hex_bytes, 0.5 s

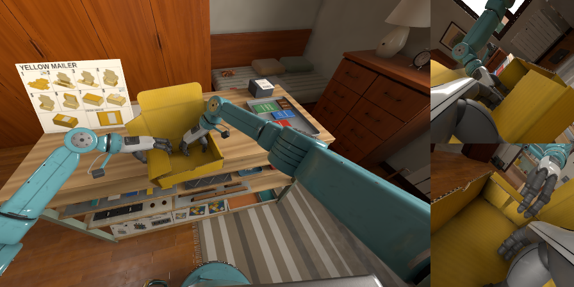R -84 494 400, 0 100 1, -98 0 -21, 52, tips 15 13 125, 21 80 125, 4 81 125. L -209 446 340, 26 94 23, -88 33 -33, 72, tips 16 -2 125, 21 -87 125, 4 -90 125. Base. Head -4 48. Camera 1331, 0 74 67, 100 0 0

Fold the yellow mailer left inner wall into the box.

8008008008008008009BD8008008008008008008017F08057DC85C8B84957CB8539037FA7777EC8028747F08018517F7800800800800800
